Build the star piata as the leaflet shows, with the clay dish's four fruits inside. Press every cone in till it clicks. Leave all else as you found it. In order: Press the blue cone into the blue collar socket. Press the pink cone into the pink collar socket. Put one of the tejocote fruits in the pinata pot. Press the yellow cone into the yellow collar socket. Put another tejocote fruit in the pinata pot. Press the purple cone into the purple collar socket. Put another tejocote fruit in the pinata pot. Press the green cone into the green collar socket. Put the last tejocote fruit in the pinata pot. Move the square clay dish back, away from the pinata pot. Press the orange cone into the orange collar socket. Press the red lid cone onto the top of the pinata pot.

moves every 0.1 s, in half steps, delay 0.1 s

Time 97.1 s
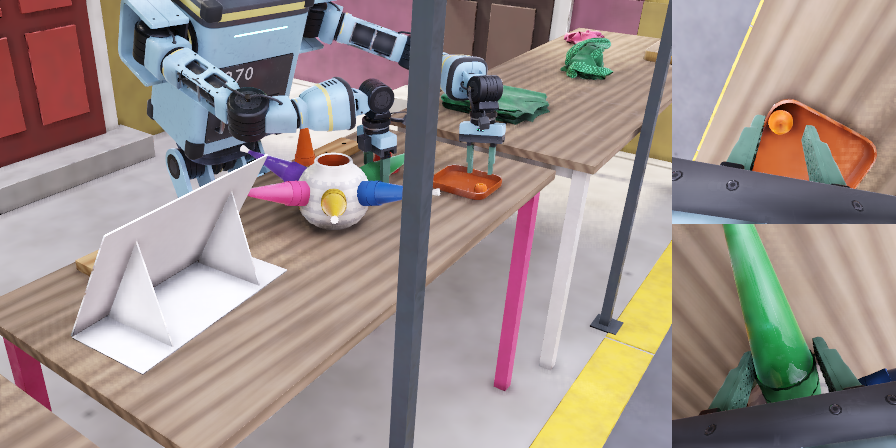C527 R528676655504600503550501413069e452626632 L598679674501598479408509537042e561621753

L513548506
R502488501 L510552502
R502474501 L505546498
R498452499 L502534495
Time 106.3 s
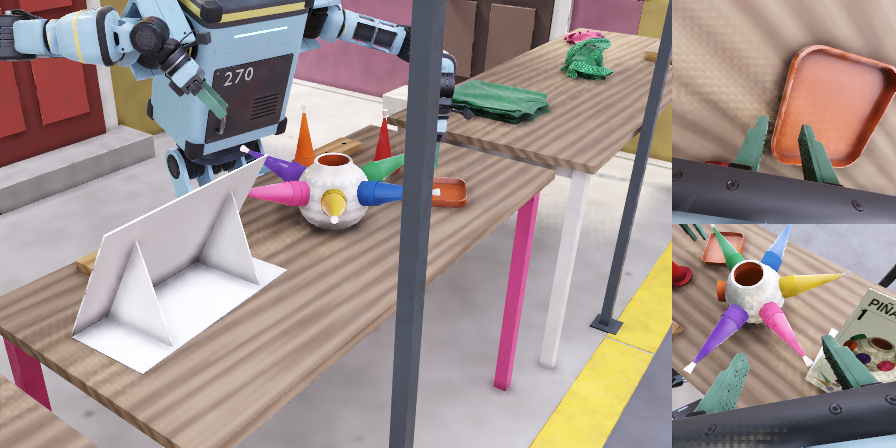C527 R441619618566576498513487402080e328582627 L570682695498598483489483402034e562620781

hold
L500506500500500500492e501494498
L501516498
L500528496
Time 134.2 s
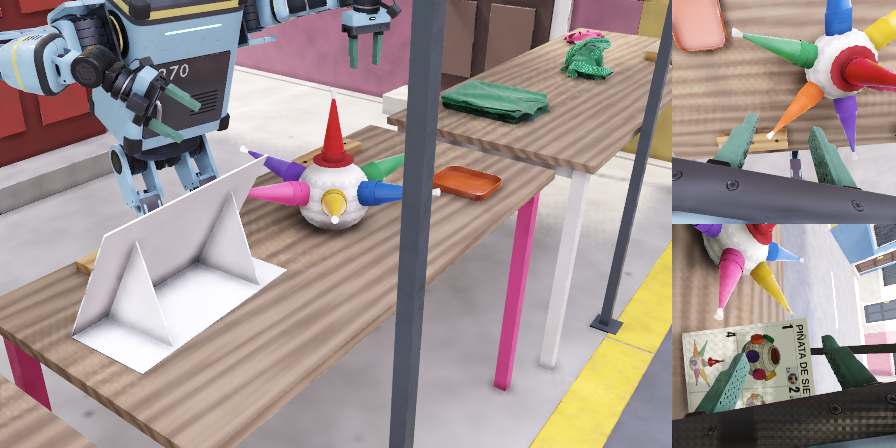C527 R427618593585552492550416480080e306589616 L520607674499600499417499444057e514574748

done
